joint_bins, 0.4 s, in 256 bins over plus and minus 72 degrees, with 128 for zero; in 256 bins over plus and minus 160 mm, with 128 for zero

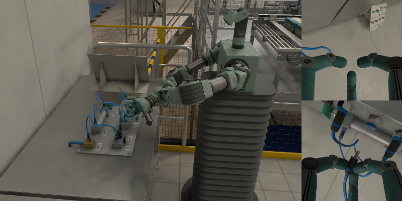R joints 62 -10 -88 77 23 -115 43, 631 122 127, 96 -13 -23, 14 99 6, 7, tips 0 -14 132, 4 8 131, -8 8 130. L joints 102 53 -124 118 57 -128 78, 585 449 230, 70 69 -18, -71 70 -6, 23, tips 0 19 132, 17 -9 132, -17 -10 133. Torso joints 441. Base. Camera 344 1576 912, 9 -88 -46, -100 -10 0

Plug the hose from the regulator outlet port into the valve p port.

126 127 125 124 125 132 129 0 128 123 134 133 131 137 123 130 136 128 128 128 128 128 128 128 41 128 128 128 128 128 128 128 128 128 128 128 128 128
